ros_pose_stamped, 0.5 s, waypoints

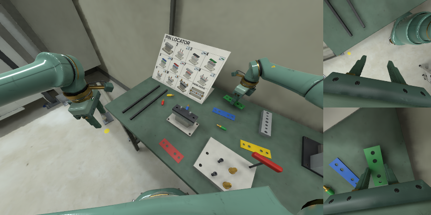R 544 -479 34, 0 -1 -100, 52 -85 1, 39. L 414 214 142, -1 -2 -100, -100 -1 1, 61. Base. Camera 150 -8 500, 63 -6 -77, -10 -100 0
right_pose: {position: {x: 0.5441, y: -0.4792, z: 0.0344}, orientation: {x: 0.963, y: 0.269, z: -0.004, w: 0.006}}
right_gripper: {position: 0.0395}
left_pose: {position: {x: 0.4143, y: 0.2141, z: 0.1424}, orientation: {x: 0.711, y: -0.703, z: 0.003, w: 0.012}}
left_gripper: {position: 0.0607}
base: {forward: 0.0000, left: 0.0000, turn_left: 0.000}

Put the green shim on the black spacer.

right_pose: {position: {x: 0.5378, y: -0.4644, z: 0.1461}, orientation: {x: 0.962, y: 0.274, z: -0.003, w: 0.006}}
right_gripper: {position: 0.0013}
left_pose: {position: {x: 0.4138, y: 0.2143, z: 0.1425}, orientation: {x: 0.711, y: -0.703, z: 0.002, w: 0.012}}
base: {forward: 0.0000, left: -0.0001, turn_left: 0.001}
